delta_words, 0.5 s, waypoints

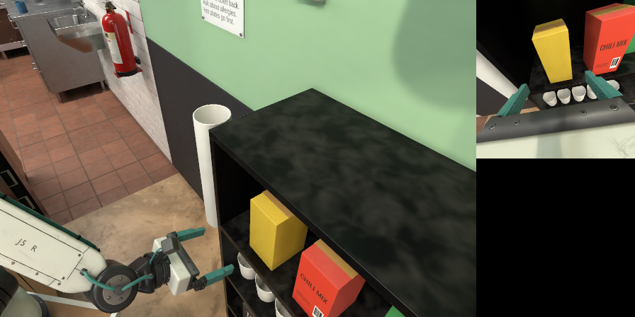R -66 598 381, 76 37 54, 58 0 -81, 110. Camera 761, -1 65 76, 100 2 0

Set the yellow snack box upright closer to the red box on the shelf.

done
